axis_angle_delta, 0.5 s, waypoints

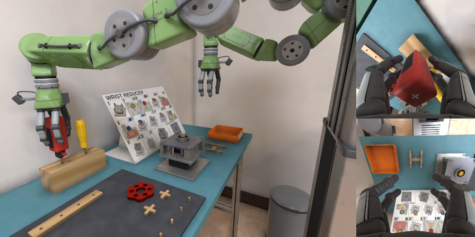R 335 -197 253, 0 0 -100, 0 100 0, 69, tips 18 -43 147, 18 43 147, -18 43 147, -18 -42 147. L 652 286 155, -1 -1 -100, 70 -71 0, 52, tips 18 34 147, 18 -34 147, -18 -34 147, -18 34 146. Base. Camera 47 582 350, 48 -84 -25, -87 -50 -2

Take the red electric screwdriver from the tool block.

right position: 0.0 0.0 0.0; rotation: 0.63 -0.77 0.07 0.1; gripper: 7.0; thumb: 0.0 0.0 0.0; index: 0.0 0.1 0.0; middle: 0.0 0.1 0.0; ring: 0.0 -0.1 0.0
left position: 0.0 0.0 -2.3; rotation: 0.17 -0.99 -0.01 0.4; gripper: 4.1; thumb: 0.0 -0.5 0.0; index: 0.0 0.5 0.0; middle: 0.0 0.5 0.0; ring: 0.0 -0.5 0.0
base: 0.0 0.0 0.0
